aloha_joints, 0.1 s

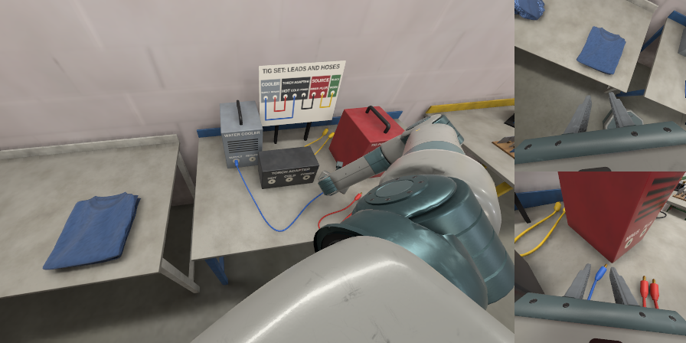R joints 34 74 -97 97 10 -73 -31, 343 -743 869, 17 -76 -62, -97 -22 0, 46. L joints 37 85 -31 131 -97 76 47, 481 416 1221, 35 -16 -92, 2 -98 18, 42. Torso joints 928. Base. Head -37 50. Camera 115 -47 1648, 51 -39 -77, -60 -80 0
[0.641, 1.488, -0.536, 2.287, -1.686, 1.318, 0.828, 0.33, 0.594, 1.297, -1.688, 1.689, 0.166, -1.272, -0.543, 0.36, 0.928, 0.000, 0.000, 0.000, -0.647, 0.873]

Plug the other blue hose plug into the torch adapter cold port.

[0.640, 1.490, -0.536, 2.288, -1.686, 1.317, 0.828, 0.33, 0.566, 1.247, -1.690, 1.584, 0.160, -1.216, -0.521, 0.36, 0.928, 0.000, 0.000, 0.000, -0.646, 0.873]
